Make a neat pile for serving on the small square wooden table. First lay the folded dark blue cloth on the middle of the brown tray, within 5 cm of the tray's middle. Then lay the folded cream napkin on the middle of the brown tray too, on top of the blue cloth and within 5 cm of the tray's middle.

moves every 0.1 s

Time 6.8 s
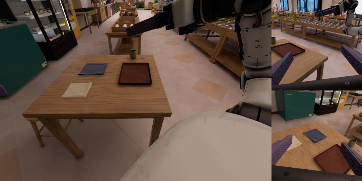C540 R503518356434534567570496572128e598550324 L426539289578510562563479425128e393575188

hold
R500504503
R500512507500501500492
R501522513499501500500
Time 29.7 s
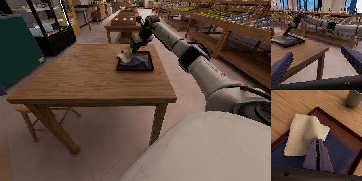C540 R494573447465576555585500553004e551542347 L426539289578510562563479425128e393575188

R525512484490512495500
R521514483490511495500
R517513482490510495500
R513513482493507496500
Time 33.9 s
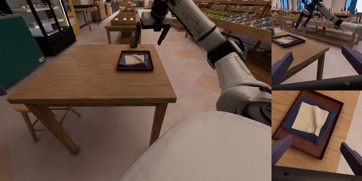C540 R513549411485584552596500528128e573537341 L426539289578510562563479425128e393575188

hold
hold
hold
hold
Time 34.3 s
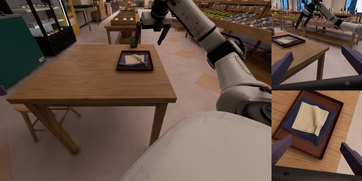C540 R513549411485584552596500528128e573537341 L426539289578510562563479425128e393575188

done
